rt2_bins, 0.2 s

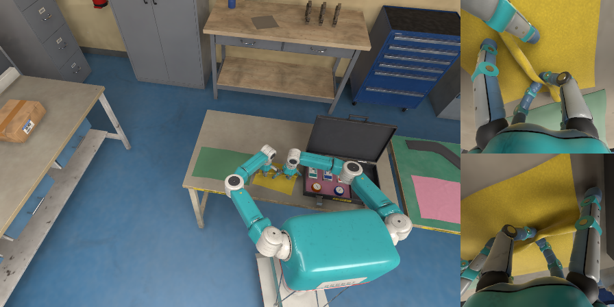R 502 43 9, 0 0 -100, -100 -1 0, 0, tips 0 -11 120, 86 0 117, 0 2 117, -84 0 117. L 544 178 12, 1 0 -100, -100 -1 -1, 0, tips 0 12 122, 78 0 121, 0 2 117, -77 0 121. Base. Camera -241 480 1360, 57 -7 -82, -11 -99 1

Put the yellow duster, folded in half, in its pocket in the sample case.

0 128 128 130 128 128 128 255 128 128 128 128 128 128 128 128 128 130 128 129 128 128 129 128 128 128 255 128 127 128 128 128 128 128 129 127 128 128 128 128 128 128
